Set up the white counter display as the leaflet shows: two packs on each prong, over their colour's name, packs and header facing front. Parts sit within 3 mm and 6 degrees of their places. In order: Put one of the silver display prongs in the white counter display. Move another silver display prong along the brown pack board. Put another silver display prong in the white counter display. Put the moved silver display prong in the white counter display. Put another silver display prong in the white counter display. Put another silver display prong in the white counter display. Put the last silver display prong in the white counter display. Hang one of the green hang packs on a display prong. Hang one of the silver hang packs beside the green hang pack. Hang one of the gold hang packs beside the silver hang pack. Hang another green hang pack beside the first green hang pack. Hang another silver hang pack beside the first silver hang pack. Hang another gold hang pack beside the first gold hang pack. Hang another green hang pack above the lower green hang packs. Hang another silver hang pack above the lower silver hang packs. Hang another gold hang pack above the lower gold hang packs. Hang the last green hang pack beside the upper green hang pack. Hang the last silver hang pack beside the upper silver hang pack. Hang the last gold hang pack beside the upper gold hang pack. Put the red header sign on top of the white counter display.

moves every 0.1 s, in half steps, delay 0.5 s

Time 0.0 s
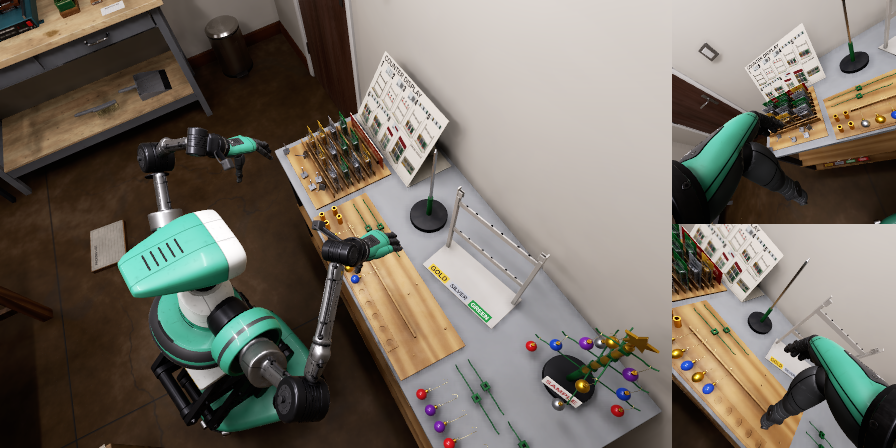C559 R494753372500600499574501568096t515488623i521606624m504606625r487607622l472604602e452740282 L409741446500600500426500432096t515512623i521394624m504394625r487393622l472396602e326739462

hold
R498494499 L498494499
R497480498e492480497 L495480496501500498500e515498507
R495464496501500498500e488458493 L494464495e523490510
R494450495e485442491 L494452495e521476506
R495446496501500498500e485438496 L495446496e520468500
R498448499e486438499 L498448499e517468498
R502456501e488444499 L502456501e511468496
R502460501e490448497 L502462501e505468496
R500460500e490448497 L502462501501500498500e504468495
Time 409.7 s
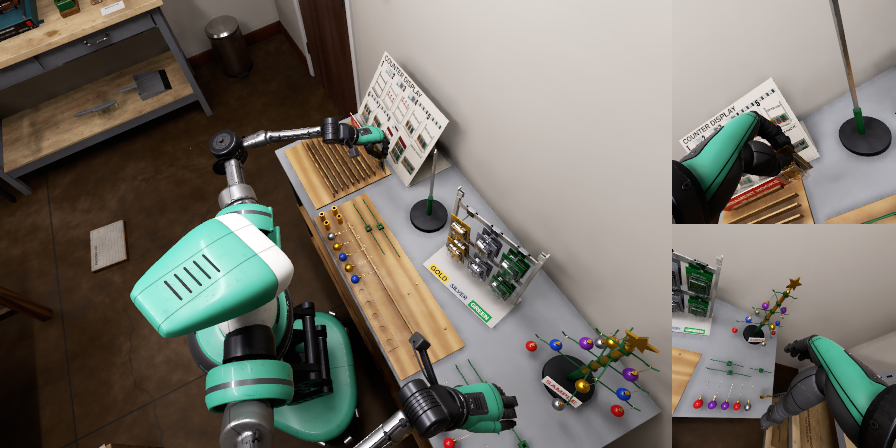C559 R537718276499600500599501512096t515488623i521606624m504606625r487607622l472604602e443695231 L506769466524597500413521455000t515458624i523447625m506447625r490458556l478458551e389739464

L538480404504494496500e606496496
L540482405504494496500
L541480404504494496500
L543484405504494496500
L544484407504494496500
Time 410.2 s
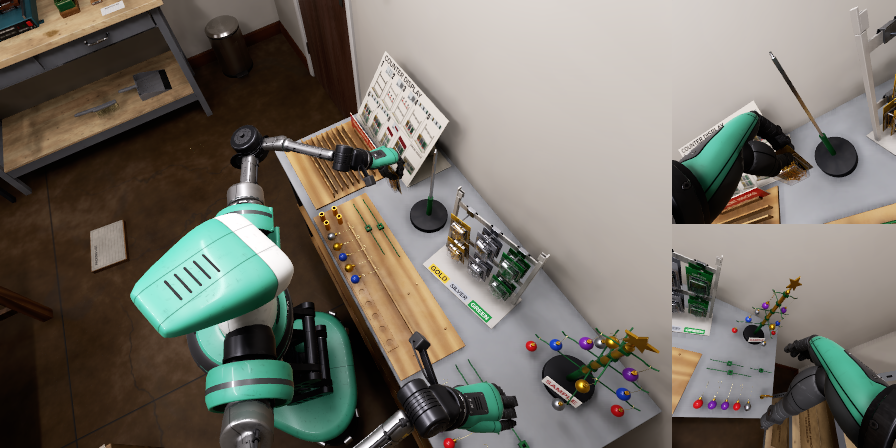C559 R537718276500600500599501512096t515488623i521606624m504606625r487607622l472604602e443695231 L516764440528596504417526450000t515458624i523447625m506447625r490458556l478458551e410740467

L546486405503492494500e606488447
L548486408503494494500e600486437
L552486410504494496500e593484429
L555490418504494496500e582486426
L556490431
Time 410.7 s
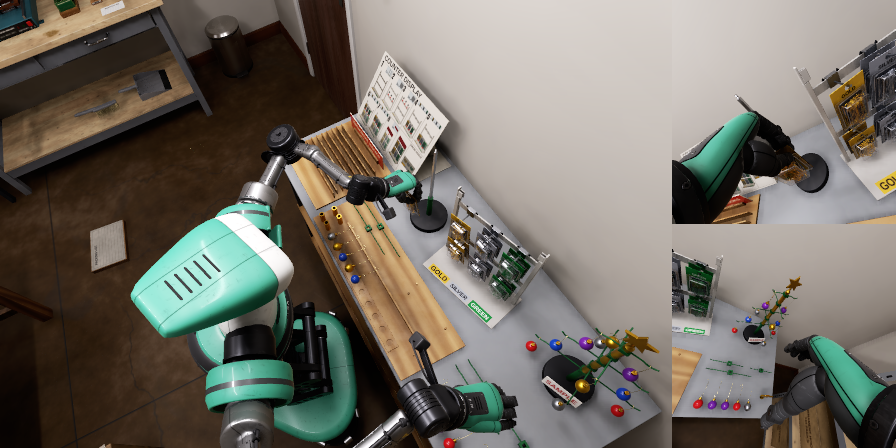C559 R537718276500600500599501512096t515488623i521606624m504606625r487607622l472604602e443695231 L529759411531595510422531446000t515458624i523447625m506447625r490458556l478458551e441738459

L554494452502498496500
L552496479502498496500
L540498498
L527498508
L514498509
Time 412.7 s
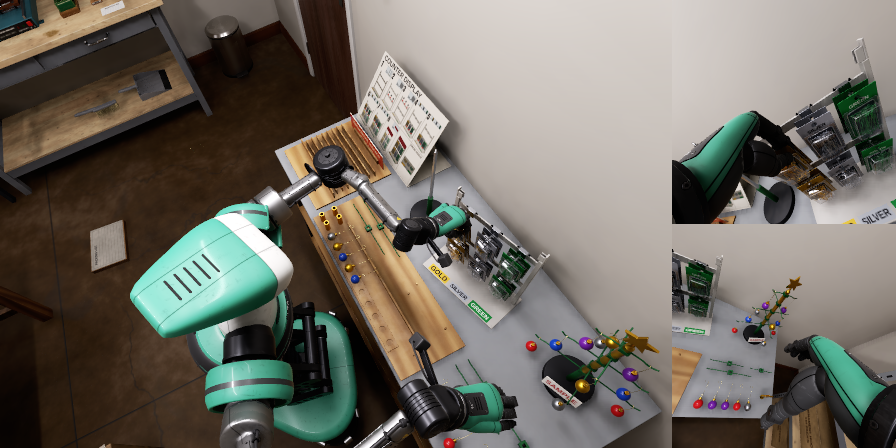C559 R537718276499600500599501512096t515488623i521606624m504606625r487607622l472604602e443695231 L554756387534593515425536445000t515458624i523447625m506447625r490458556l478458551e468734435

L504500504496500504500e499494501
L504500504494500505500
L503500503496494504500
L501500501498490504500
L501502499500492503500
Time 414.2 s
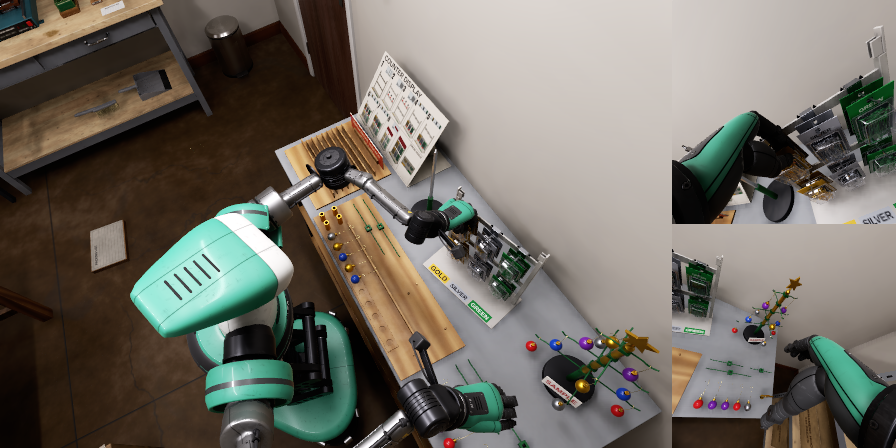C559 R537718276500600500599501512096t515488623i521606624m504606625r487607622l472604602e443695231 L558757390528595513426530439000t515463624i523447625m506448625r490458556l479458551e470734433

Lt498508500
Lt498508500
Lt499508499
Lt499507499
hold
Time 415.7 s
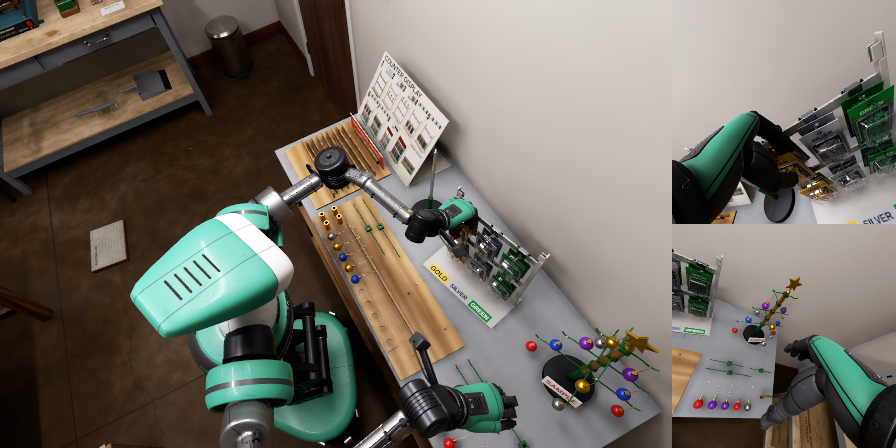C559 R537718276499600500599501512096t515488623i521606624m504606625r487607622l472604602e443695231 L558753390528595513426530439025t512487625i523447625m506447625r490458556l479458551e470733433

L497498500501500499500t503486500i500489501m501487501r500502507l500502505
L493494501503500497500t503491499i500482500m501481500
L487494501507500496500t503499499i500479500m500479500
L484498501509498495500r500500502l500500502
L484504501511498495500r500500502l500500502
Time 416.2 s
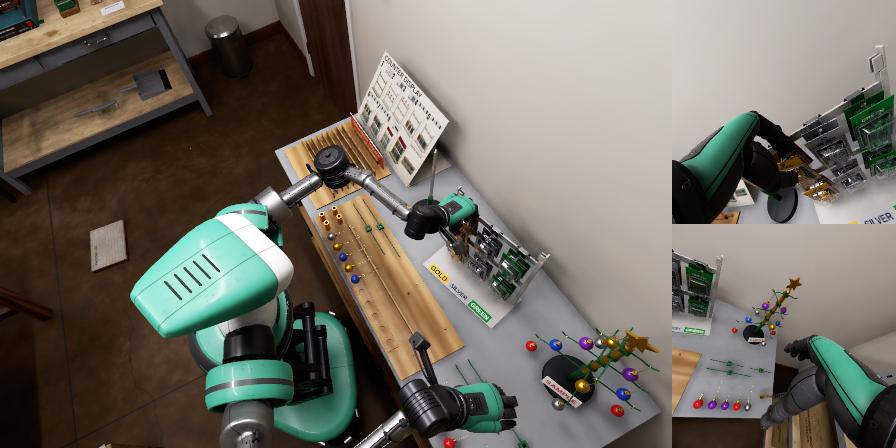C559 R537718276499600500599501512096t515488623i521606624m504606625r487607622l472604602e443695231 L558750390528595513426530440025t512487625i523447625m506447625r490458556l479458551e470731432

L484508501511500495500r500500502
L483510502510498496500r500500502l500500502
L483510502509498495500e494498508
L484512501509500495500r500500501e496494504
L487512501509500495500l501501501e499498501
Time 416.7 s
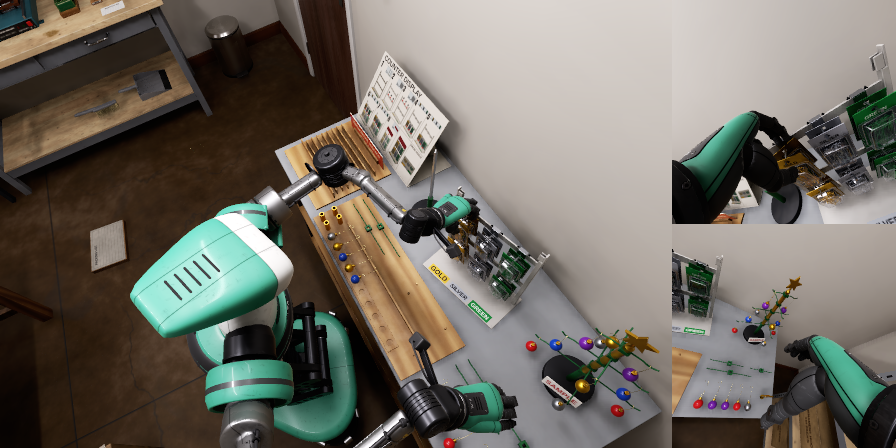C559 R537718276499600500599501512096t515488623i521606624m504606625r487607622l472604602e443695231 L555750390532593519428537441044t515482624i524424625m506424625r490460564l478460557e469731433

L493514501509498495500e500502500
L499512501507498493500e500510503
L501510501506500495500e501504499
L501512501506500495500e500508503
L503506503e500502500
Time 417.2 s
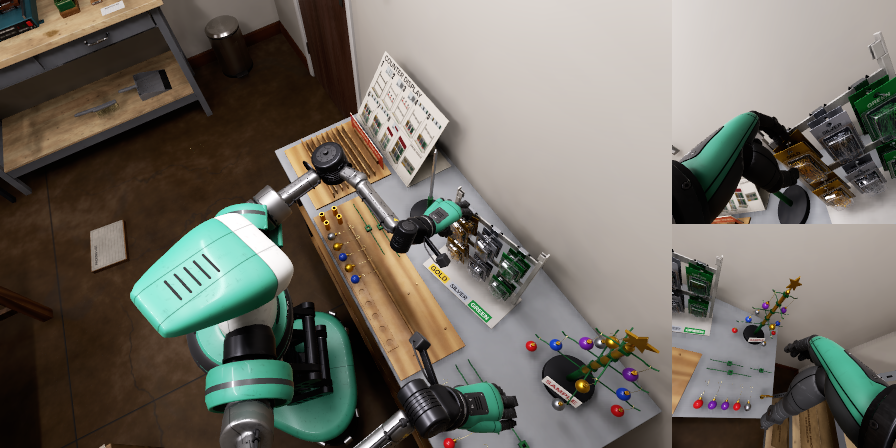C559 R537718276500600500599501512096t515488623i521606624m504606625r487607622l472604602e443694231 L550753391537589528431547445045t515483624i524423625m506423625r490460566l479461559e468731435

L505506506e500502500
L508500506
L505502506
L504500504
L504500504
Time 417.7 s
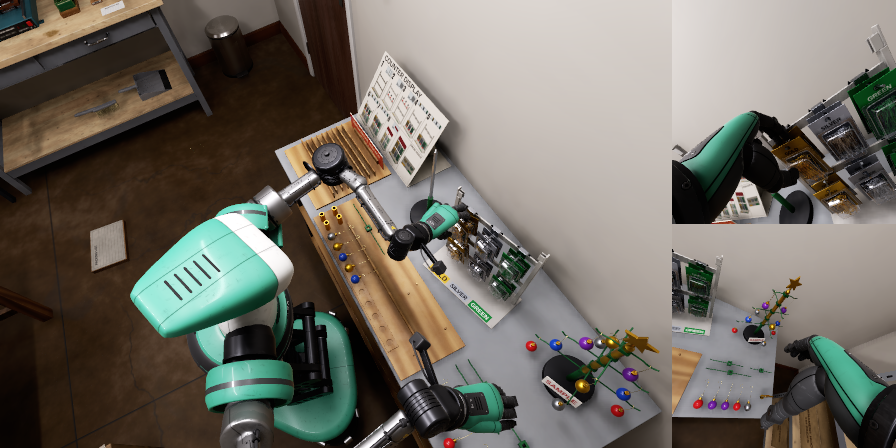C559 R537718276499600500599501512096t515488623i521606624m504606625r487607622l472604602e443695231 L551756392541585533433552447045t515483624i524423625m506423625r490460566l479461559e468733435

hold
hold
hold
hold
L499498499
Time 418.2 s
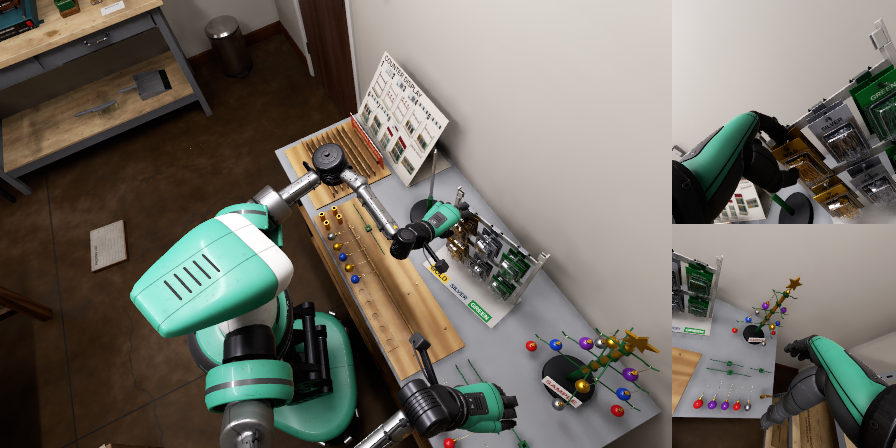C559 R537718276499600500599501512096t515488623i521606624m504606625r487607622l472604602e443695231 L553756393541585533433552447045t515483624i524423625m506423625r490460566l479461559e468733436

L496494496
L490488493
L485484490
L478488482
L472496476
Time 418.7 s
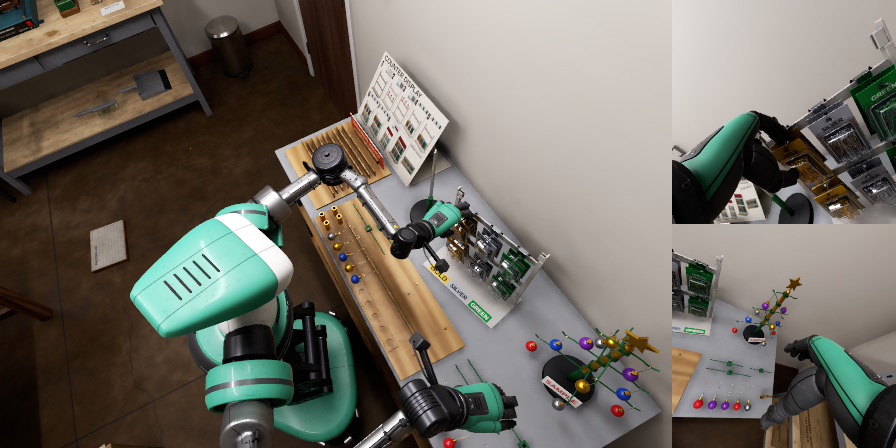C559 R537718276499600500599501512096t515488623i521606624m504606625r487607622l472604602e443695231 L553756393541585532433552447045t515483624i524423625m506423625r490460566l479461559e468733436

L479504484
L490510493
L500512500
L506510503
L507506507
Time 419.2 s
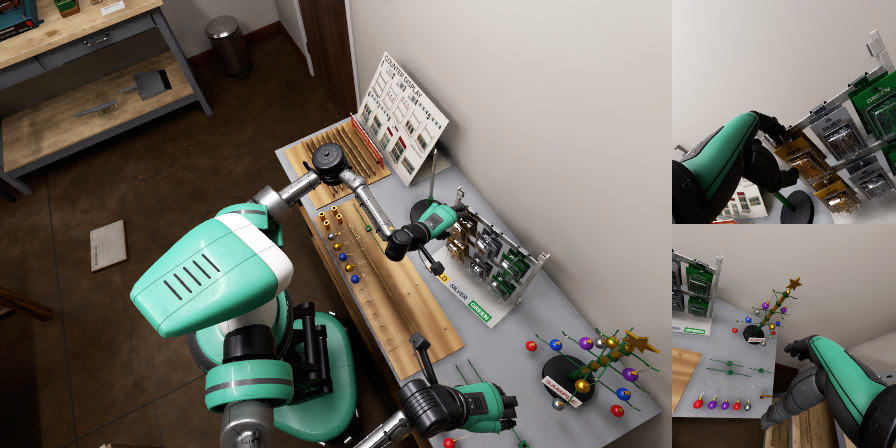C559 R537718276499600500599501512096t515488623i521606624m504606625r487607622l472604602e443695231 L548754389541585532434552447045t515483624i524423625m506423625r490460566l479461559e468732435

L505502506
L504500504
L504500504
hold
L501500501
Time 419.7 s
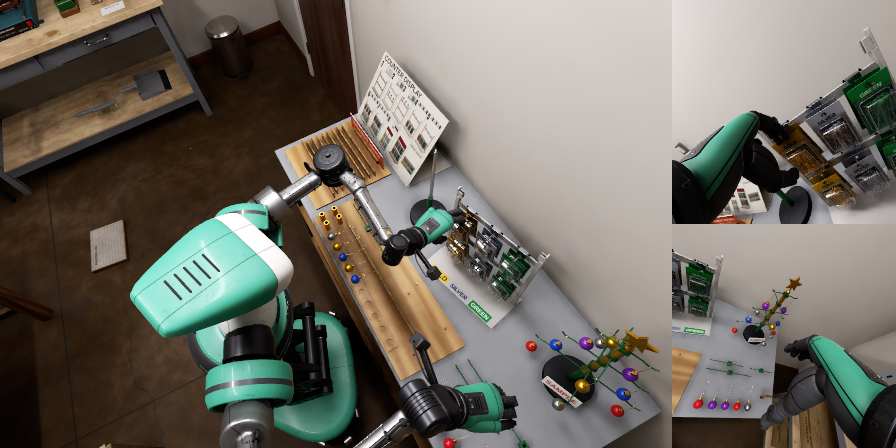C559 R537718276499600500599501512096t515488623i521606624m504606625r487607622l472604602e443695231 L548756389541585532433552447045t515483624i524423625m506423625r490460566l479461559e468733435

hold
L500498500
L499496499
L494494497
L488488490
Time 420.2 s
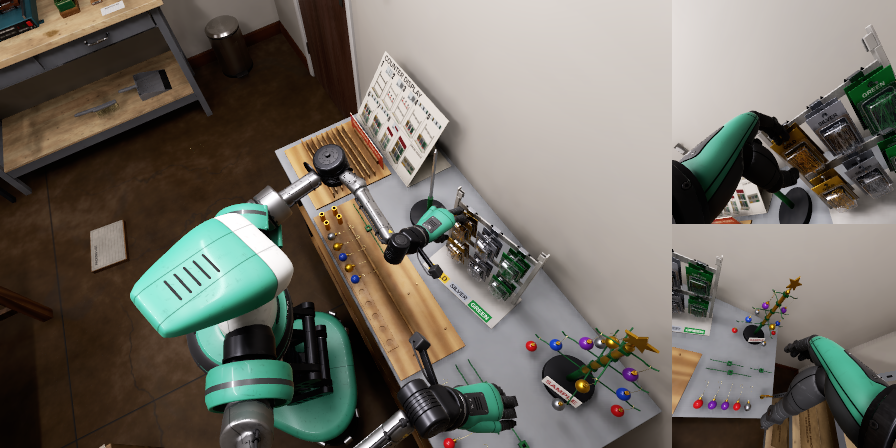C559 R537718276499600500599501512096t515488623i521606624m504606625r487607622l472604602e443695231 L549756390541585532433552447045t515483624i524423625m506423625r490460566l479461559e468733435

L485482487
L489486491
hold
hold
hold
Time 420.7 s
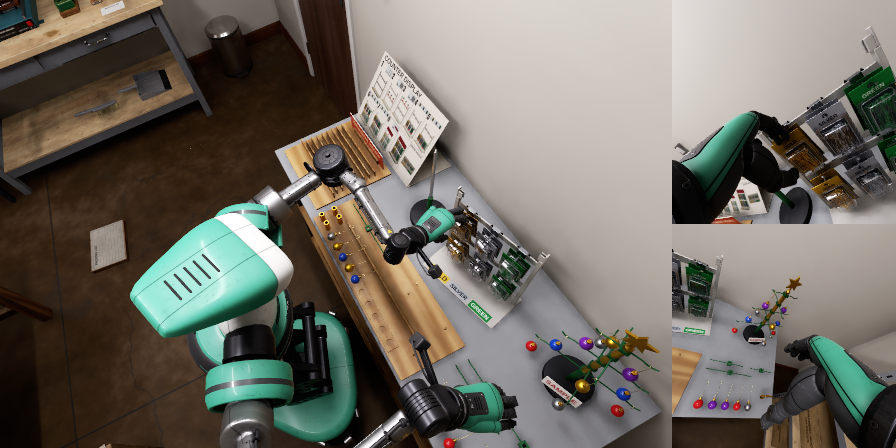C559 R537718276499600500599501512096t515488623i521606624m504606625r487607622l472604602e443695231 L548755389541585532433552447045t515483624i524423625m506423625r490460566l479461559e468733435

L492494497t500497500i500503500m500503500
L483490494t500492500i500509500m500509500e497490503
L470488503497502500500t500489500i500512500m500511500e488490514
L460492519494504503500t500497500i500501500m500501500e475496532
L455502545493502504500i500501500m500501500
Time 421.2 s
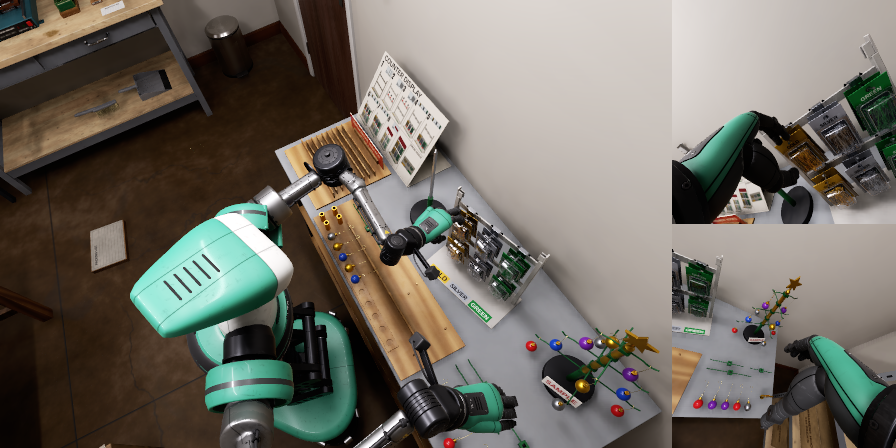C559 R537718276499600500599501512096t515488623i521606624m504606625r487607622l472604602e443695231 L546753388541585532433552447045t515483624i524423625m506423625r490460566l479461559e469732434

L452514569493502504500t500498500i500503500m500503500
L453522585493504504500t500497500
L455526592491504503500t500496500i500503500
L456528593490504504500t500499500i500502500e394514569
L457528595489504505500t500494499i500504499m500503499r500500499l500500499
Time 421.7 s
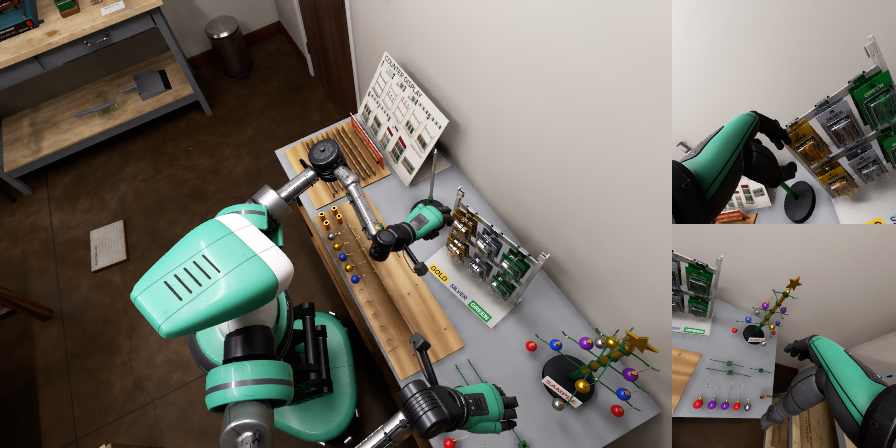C559 R537718276499600500599501512096t515488623i521606624m504606625r487607622l472604602e443695231 L537752394540587528432549446030t515476624i524431626m506431625r490460566l479461559e463731441

L457528595489506505500t500501500i500500499m501500500r500499500l500500501
L460528595489506505500t500496499i500501499m500502499r500500499l500500499
L462528596489504505500t500501501i500497501m500499501r500500501l500500501
L462528596487504504500i500498501
L462530596487506504500
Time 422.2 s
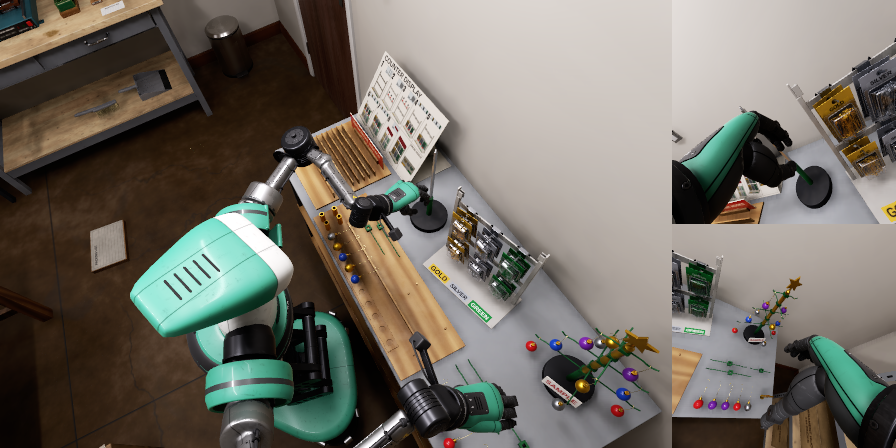C559 R537718276500600500599501512096t515488623i521606624m504606625r487607622l472604602e443694231 L526759416538590520428542445020t515472624i524437625m506436625r490460566l479461559e437737461

L462528596489506505500
L461528596489506505500e413508489
L462528596487506504500
L464530596489504502500
L464530596490504504500
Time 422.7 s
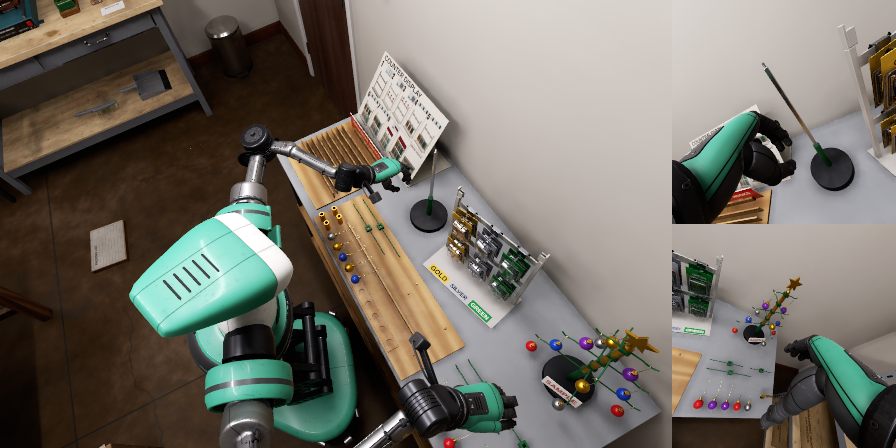C559 R537718276499600500599501512096t515488623i521606624m504606625r487607622l472604602e443694231 L516767442535593507423533445021t515471624i524435625m506435626r490460567l479461560e404739467

L463530598489506505500
L463530598487506504500
L466530598489504502500e487506495
L466532598490504504500e500510500
L467530597490506504500
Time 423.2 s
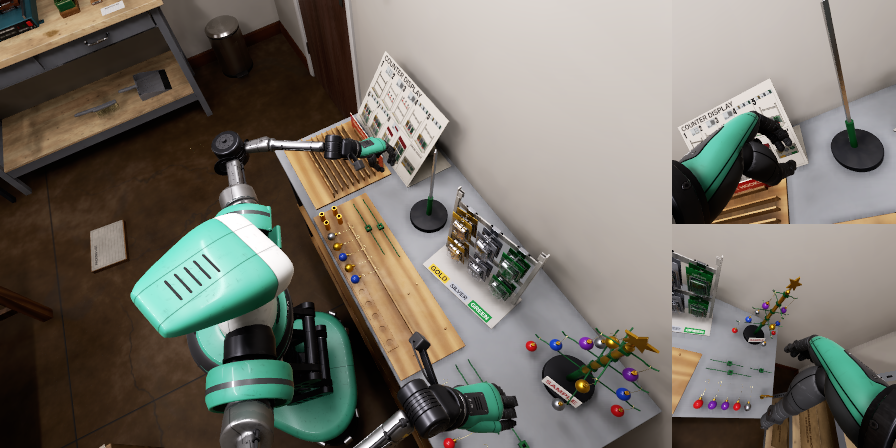C559 R537718276500600500599500512096t515488623i521606624m504606625r487607622l472604602e443695231 L505776468531595496419524446021t515471625i524435626m506435626r490460567l479461560e385740463

L467534597490506504500
L470532597491504503500
L470534597493504504500
L473534591493504504500
L479534583494502503500
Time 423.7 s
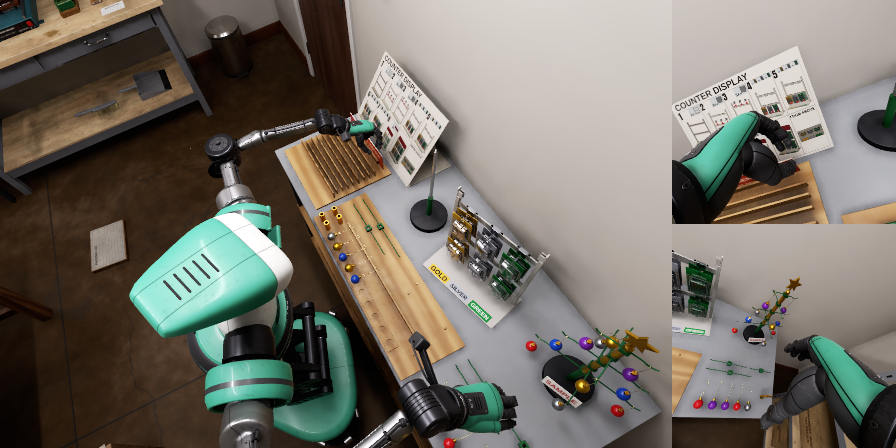C559 R537718276499600500599501512096t515488623i521606624m504606625r487607622l472604602e443695231 L496784495526595483416514448021t515471625i524435626m506435626r490460567l479461560e382741462

L488532566496502501500
L496530548
L500522530499500501500
L504516516
hold
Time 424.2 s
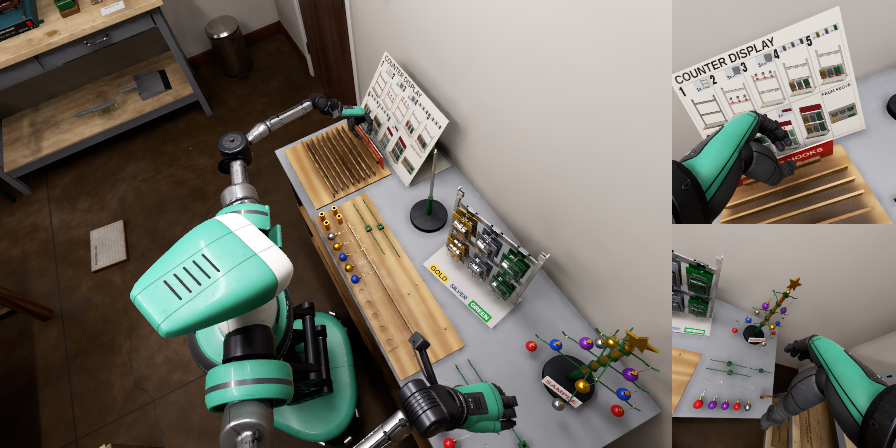C559 R537718276500600500599500512096t515488623i521606624m504606625r487607622l472604602e443695231 L488794520522594474413507450021t515471625i524435626m506435626r490460567l479461560e393742465

hold
hold
hold
hold
L504504502
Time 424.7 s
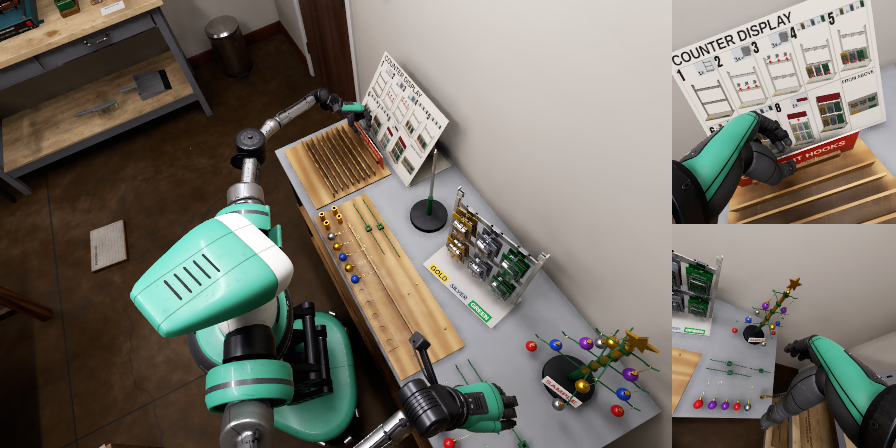C559 R537718276500600500599501512096t515488623i521606624m504606625r487607622l472604602e443695231 L488799527521594472413505451021t515471625i524435626m506435626r490460567l479461560e403742467

L508508503
L510514505
L510518502
L506522503
L504524502
L501522501
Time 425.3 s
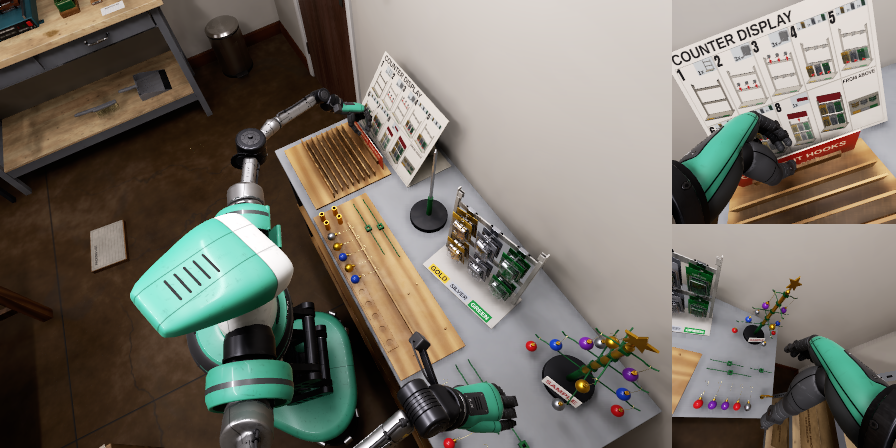C559 R537718276500600500599501512096t515488623i521606624m504606625r487607622l472604602e443695231 L489800527521594473413505451021t515471625i524435626m506435626r490460567l479461560e404743467

L500518500
L500512500
hold
hold
hold
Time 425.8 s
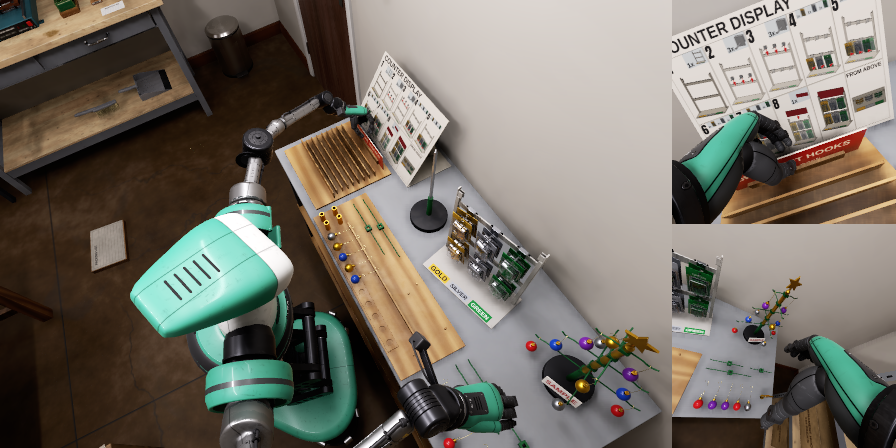C559 R537718276500600500599501512096t515488623i521606624m504606625r487607622l472604602e443695231 L491806528521594473413505451021t515471625i524435626m506435626r490460567l479461560e408743467

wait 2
Lt500497500i500503500m500504500
L499500499t500494500i500505500m500506500
Li500506500m500506500
Lt500495500i500506500m500506500
Lt500495500i500506500m500506500
Lt500495500i500506500m500506500
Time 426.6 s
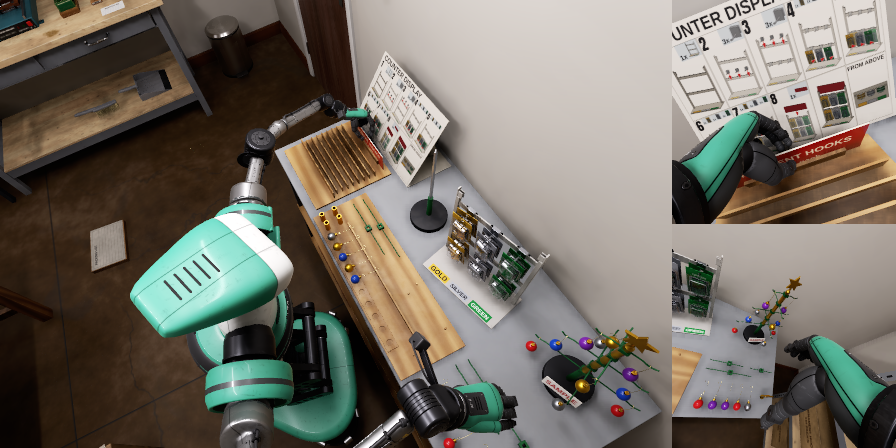C559 R537718276499600500599501512096t515488623i521606624m504606625r487607622l472604602e443695231 L491808528521594473413505451021t515471625i524435626m506436626r490460567l479461560e409744467

Lt500495500i500506500m500505500
Lt500498499i500502499m500502499
Lt500493497i499503498m500504497r500500498l500500499
Lt501488495i499504497m499506496r500500497l501500497
Lt501485495i498505498m499507496r500500497
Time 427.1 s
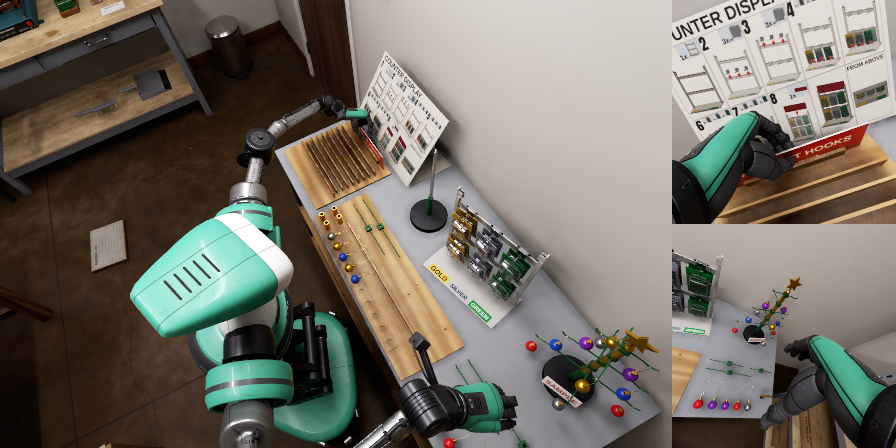C559 R537718276499600500599501512096t515488623i521606624m504606625r487607622l472604602e443695231 L491808528521594473413505451002t515463625i524445626m506446626r490460567l479461560e408744467

Lr500500497l501500497
Lt502487495r500500497l501500497
Li499506498r500500497
Lm500508496r500500497l500500498
hold
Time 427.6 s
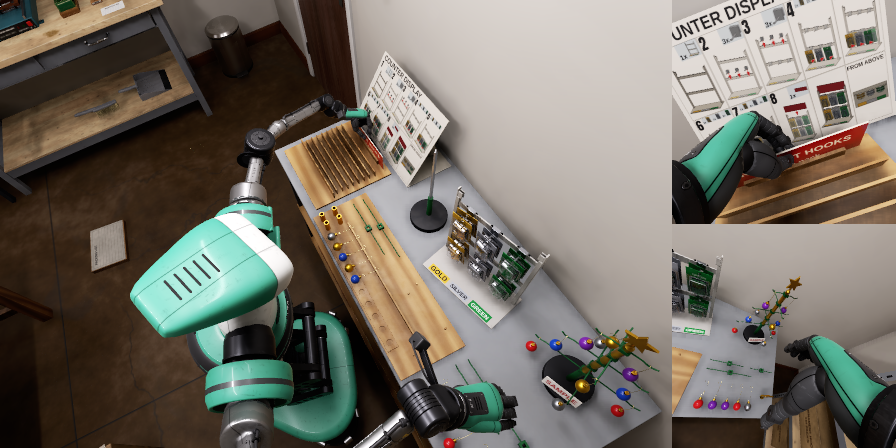C559 R537718276499600500599501512096t515488623i521606624m504606625r487607622l472604602e443695231 L491808528521594473413505451000t515461624i524447625m506447625r490460564l479461558e409744467

Lr500499497l500500498
L500496500
L500488500
L501478501i499505498r499499499l500499499
L501466501
L500458500
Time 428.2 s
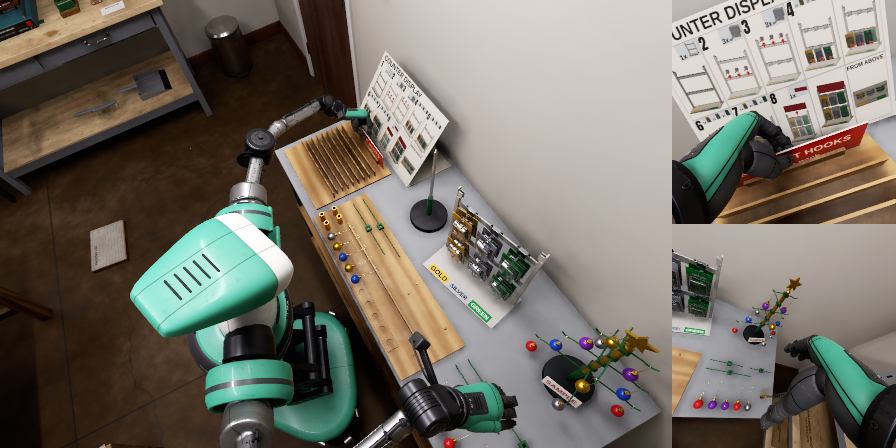C559 R537718276499600500599501512096t515488623i521606624m504606625r487607622l472604602e443695231 L491808528521594473413505451000t515461624i523448625m507447625r491460559l479461554e409744467

L496454498r500499499l500499499
L490452495
L481454480
L473454465t501487496r500499499l500499499
L475446444e423508488
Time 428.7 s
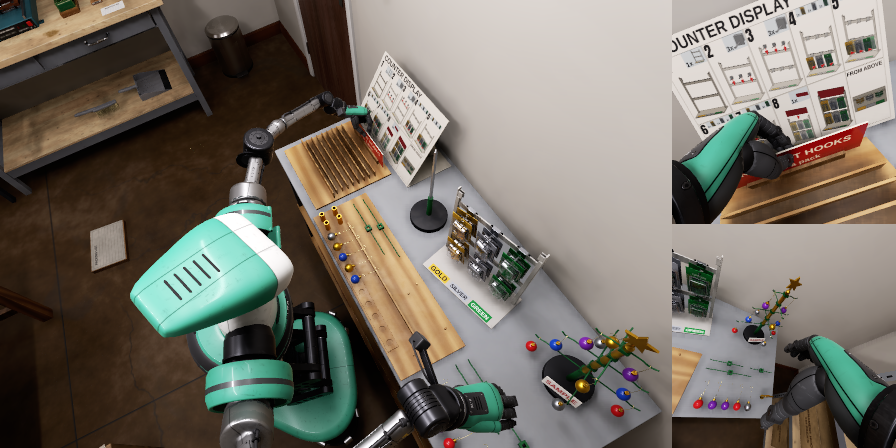C559 R537718276499600500599501512096t515488623i521606624m504606625r487607622l472604602e443695231 L491802528521594473413505451000t515461624i523447625m507447625r490459557l479460552e407743467

L484440422500498500500e424512483
L497440409
L509444404497498500500
L516450403497498500500
L519450403497498500500
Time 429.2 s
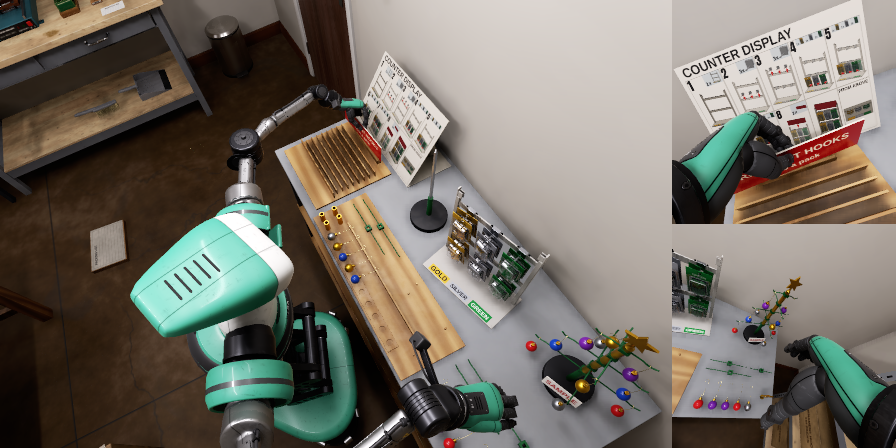C559 R537718276499600500599501512096t515488623i521606624m504606625r487607622l472604602e443695231 L486788521521594473413506450000t516461624i524447625m507448625r490457556l478458551e393742465

L520452402e482500492
L523452402500498500500e492502497
L524450403500496500500
L524452403
L526456405497498500500
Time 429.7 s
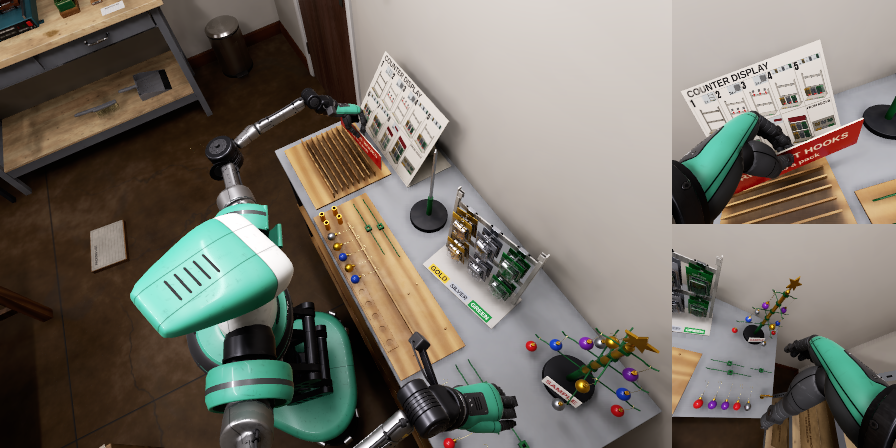C559 R537718276499600500599501512096t515488623i521606624m504606625r487607622l472604602e443695231 L487774498523594474415506448000t516460624i524447625m507448625r490457556l478458550e379742461

L529454405499496499500
L531454405499496499500e539498515
L531454405
L534452408500498500500
L537454408500496500500
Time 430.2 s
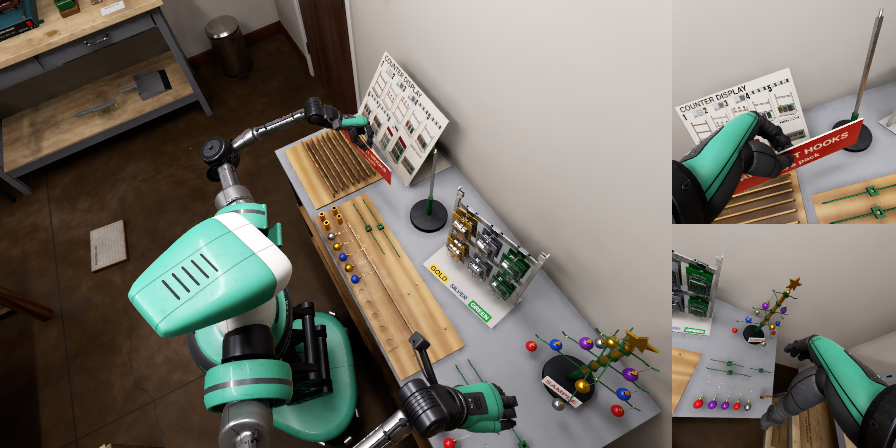C559 R537718276499600500599501512096t515488623i521606624m504606625r487607622l472604602e443694231 L493761471524594475416507446000t516460624i524447625m507448625r490457556l478458550e380741461

L540454408500496500500
L543454411499496499500
L548454414499496499500
L552454415500496500500
L556454417500496500500
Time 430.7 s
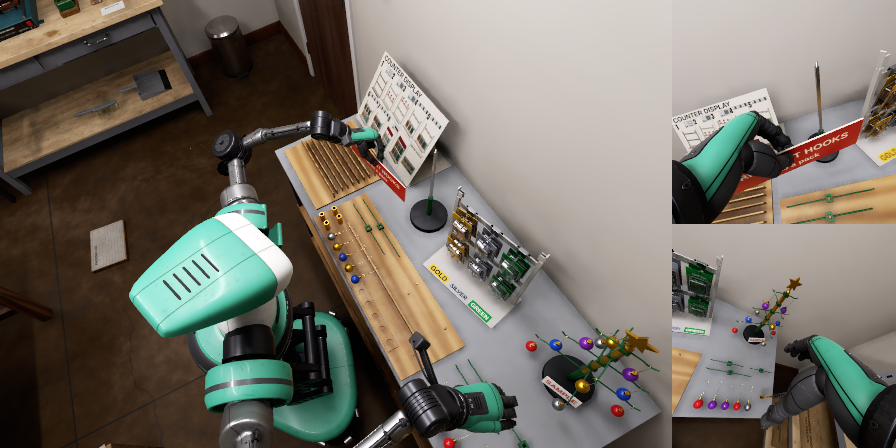C559 R537718276500600500599500512096t515488623i521606624m504606625r487607622l472604602e443694231 L502748446526593475419507442000t516460624i524447625m507448625r490457556l478458550e395738466

L559454420499496499500
Re499500501 L563456424500496497500e603464461
L569456427500496497500e598460449
L573456432e590462443
L577458436499496499500e583462436
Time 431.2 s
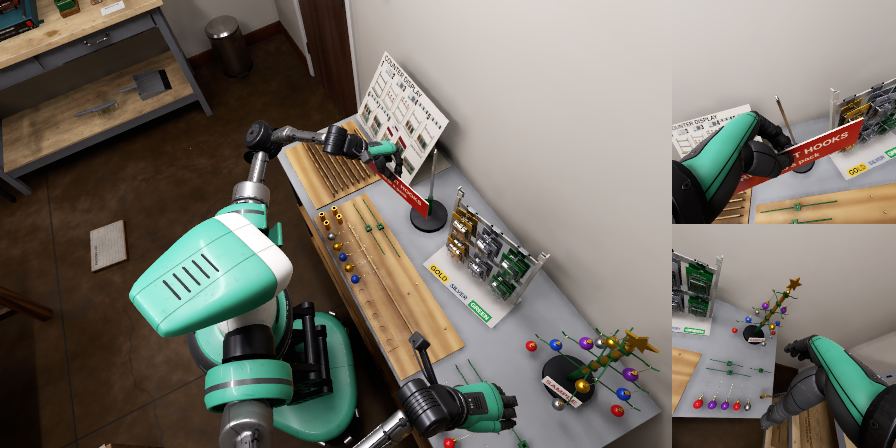C559 R537718276500600500599500512096t515488623i521606624m504606625r487607622l472604602e443694231 L515736421527593476421507439000t516460624i524447625m507448625r490457556l478458550e425733464

L584460443500496497500
L589462449500496497500
L596466459500496497500
L600472469500496497500
L598480479
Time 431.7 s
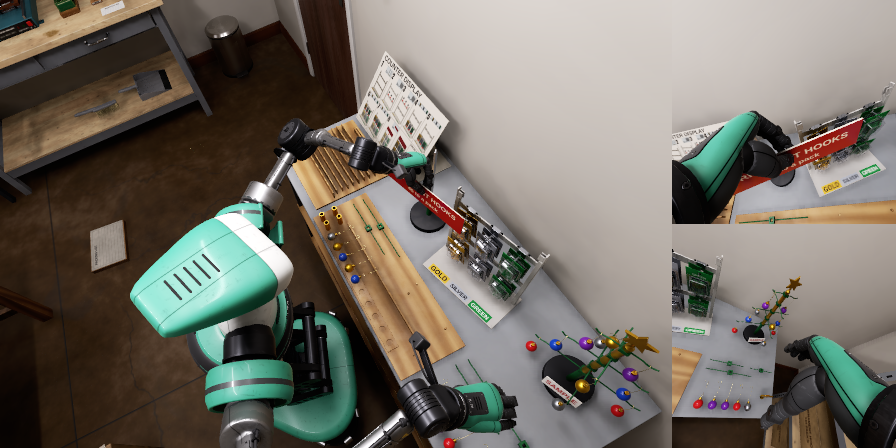C559 R537718276500600500599501512096t515488623i521606624m504606625r487607622l472604602e443694231 L536723400529593476424507436000t516460624i524447625m507448625r490457556l478458550e451722450

L591486483500498497500e534478422
L575496487
L557504488499498496500t500487495i499504498
L537510490
L521510494500498497500
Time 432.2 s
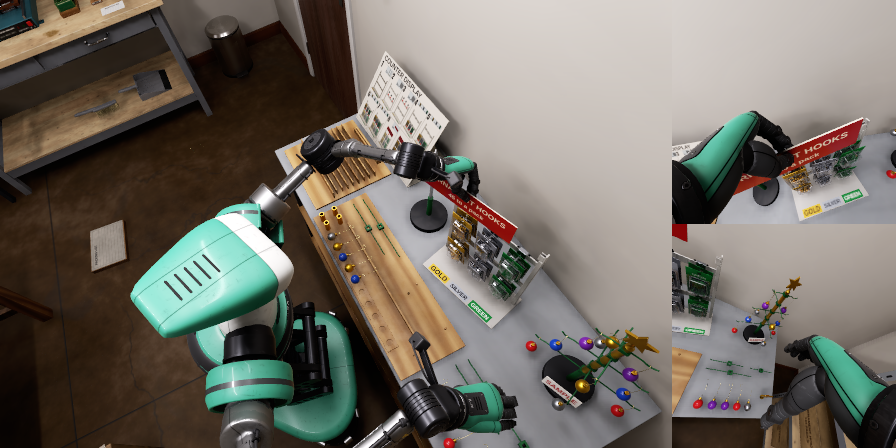C559 R537718276500600500599500512096t515488623i521606624m504606625r487607622l472604602e443694231 L559716389529593478426507434000t516460624i524447625m507448625r490457556l478458550e468715427

hold
hold
L499500501
hold
hold
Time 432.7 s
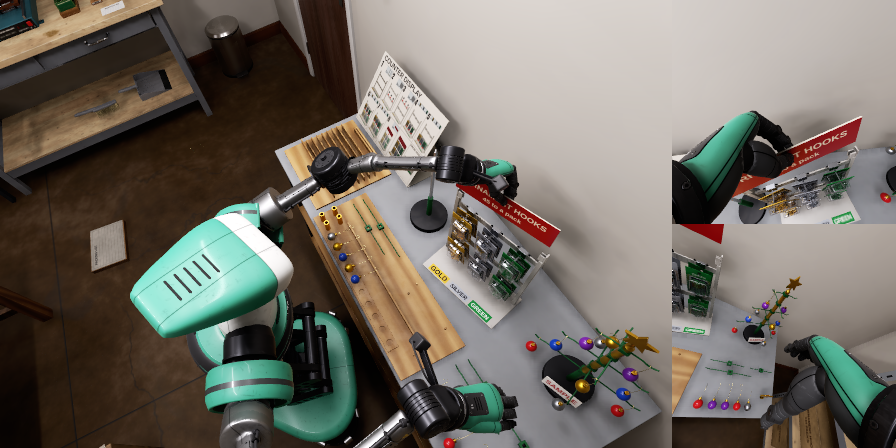C559 R537718276499600500599501512096t515488623i521606624m504606625r487607622l472604602e443694231 L575716385530593477426508433000t516460624i524446625m507447625r490457556l478458550e473713413

hold
L499512501503512494500
L497526503506520492500
L497530506503514494500
L498526504500506497500
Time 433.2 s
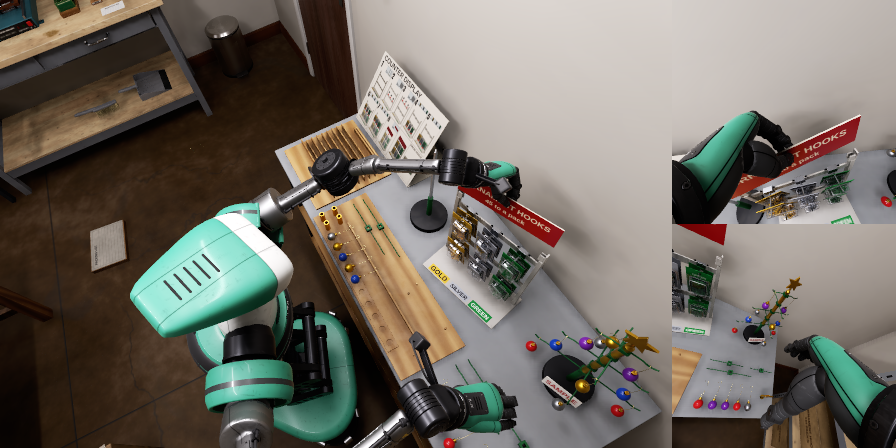C559 R537718276499600500599501512096t515488623i521606624m504606625r487607622l472604602e443694231 L576717385531592478427508432000t516460624i524446625m507447625r490457556l478458550e473713413

L500514500
hold
hold
hold
hold
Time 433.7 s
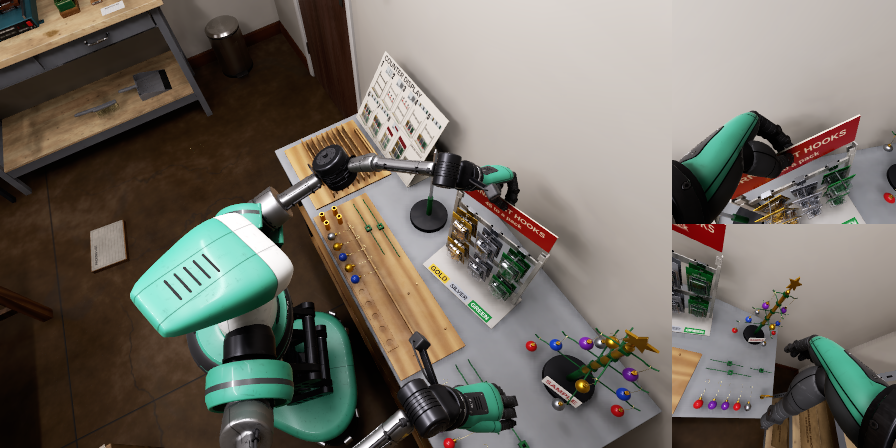C559 R537718276499600500599501512096t515488623i521606624m504606625r487607622l472604602e443694231 L575723385533592477421513440000t516460624i524446625m507447625r490457556l478458550e472718422

L494498503
L493498504
L494500503
hold
L499506501
L500510503
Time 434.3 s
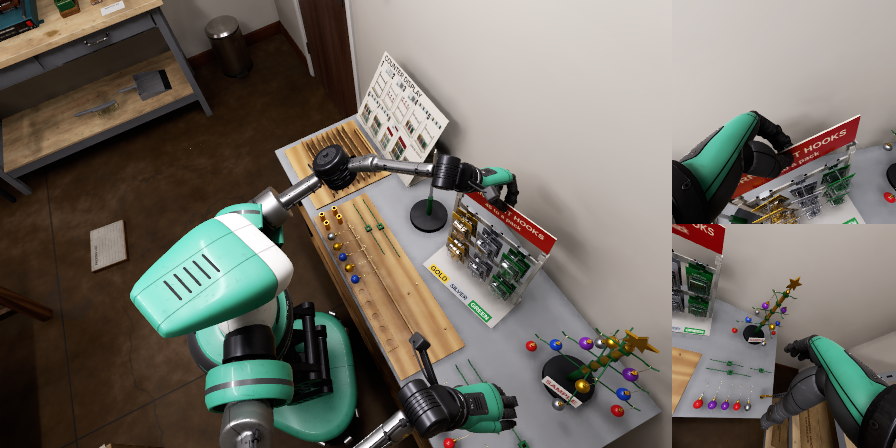C559 R537718276499600500599501512096t515488623i521606624m504606625r487607622l472604602e443694231 L575723385533592477421513440000t516460624i524446625m507447625r490457556l478458550e472719422

L500508503
hold
hold
hold
hold
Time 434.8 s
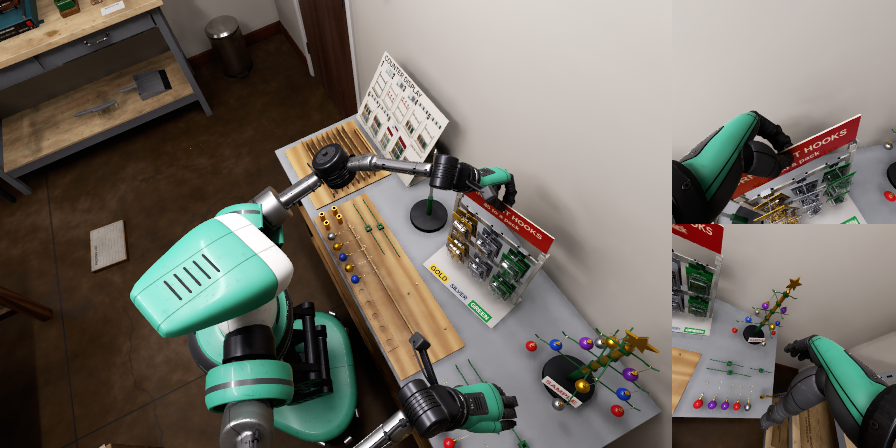C559 R537718276499600500599501512096t515488623i521606624m504606625r487607622l472604602e443694231 L574724385533592477421513440000t516460624i524446625m507447625r490457556l478458550e472720424

L498498504
L498496504
L500496503
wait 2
L500500503
L500504503
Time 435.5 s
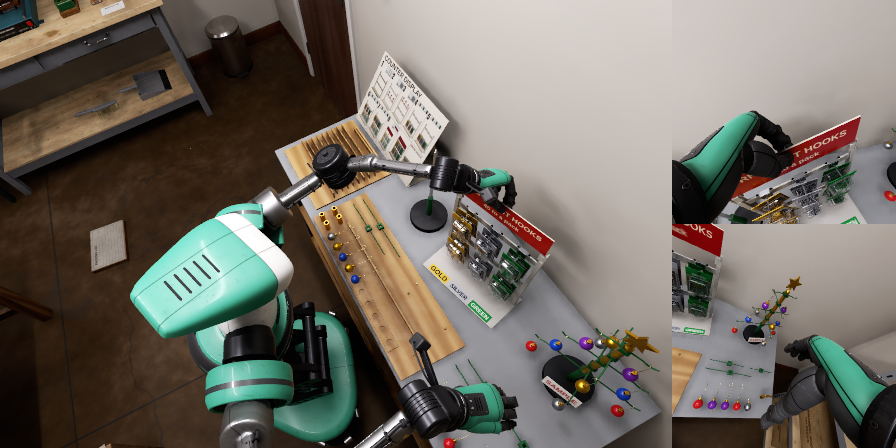C559 R537718276499600500599501512096t515488623i521606624m504606625r487607622l472604602e443694231 L575725385533592477421514440000t516460624i524446625m507447625r490457556l478458550e472720423

L499510501
hold
hold
hold
hold
hold
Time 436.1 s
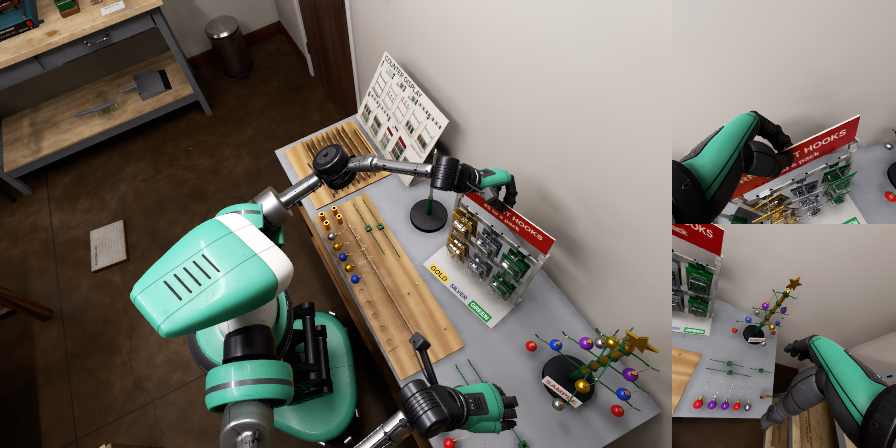C559 R537718276499600500599501512096t515488623i521606624m504606625r487607622l472604602e443694231 L575725385533592477421514440000t516460624i524446625m507447625r490457556l478458550e472720423

L498498504
L498496504
hold
L500498503
L500500503
hold
L500504503
L500508503
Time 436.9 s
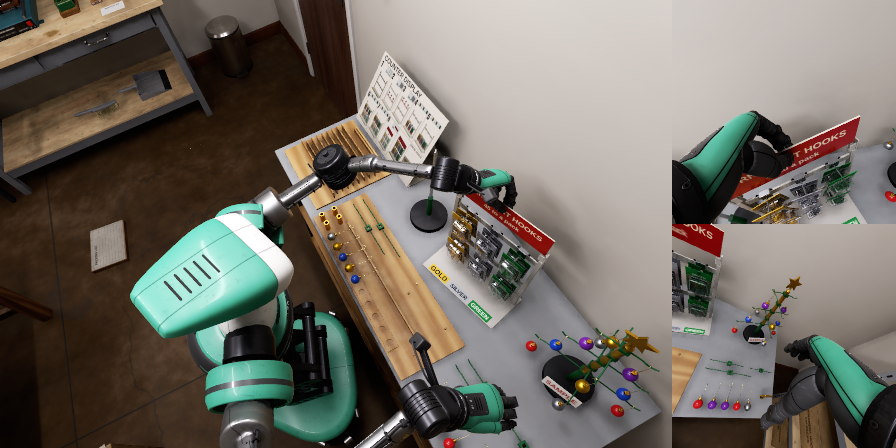C559 R537718276499600500599501512096t515488623i521606624m504606625r487607622l472604602e443694231 L575725386533592477421514440000t516460624i524446625m507447625r490457556l478458550e472720423

hold
L497506503
hold
hold
Lt498488495i499506498
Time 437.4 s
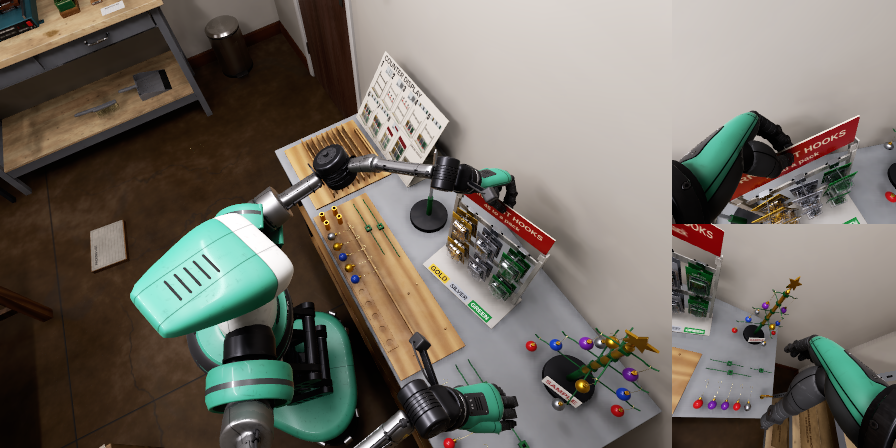C559 R537718276499600500599501512096t515488623i521606624m504606625r487607622l472604602e443694231 L575725386533591477421514440000t516460624i524446625m507447625r490457556l478458550e472720423

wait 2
L500500503
L500496503
L501496504
hold
L501498501
